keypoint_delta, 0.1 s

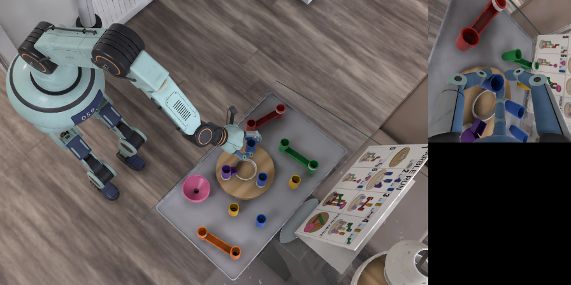R 135 1420 608, 71 69 16, 53 -36 -77, 29, tips 0 -24 147, 16 10 145, -21 14 147. Camera 2277, 0 92 39, 100 -1 0

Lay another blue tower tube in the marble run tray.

R500484499508494489492504512t500503499i500500500m505495498
